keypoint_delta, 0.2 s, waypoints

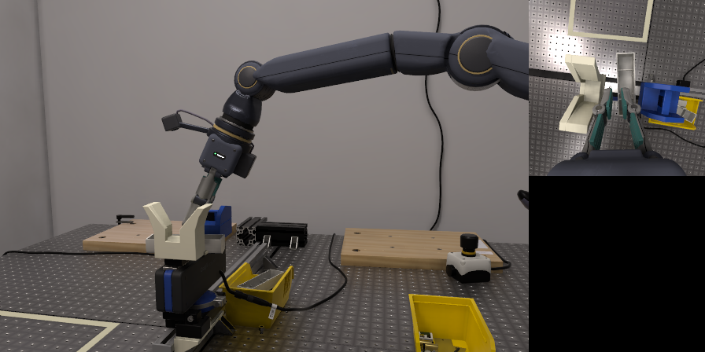R -109 152 722, -43 90 3, 8 0 100, 14. Camera 1182, 0 12 99, 100 1 0

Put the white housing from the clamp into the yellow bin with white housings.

R493514502500500500500500500
